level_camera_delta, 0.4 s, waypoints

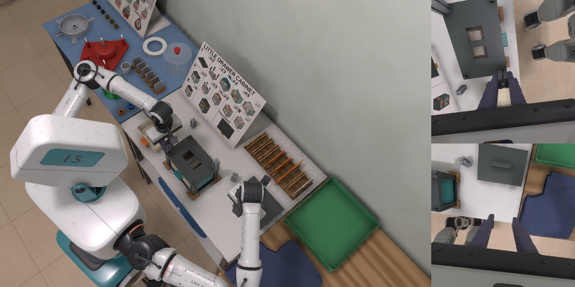R 148 1158 303, 0 100 0, 63 0 -78, 44. L -136 1210 599, -1 100 1, -78 0 -63, 21. Base. Camera 1402, 4 89 45, 100 -5 0

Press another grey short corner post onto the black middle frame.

R500500500500500500500 L501505499500500500479 B500500500
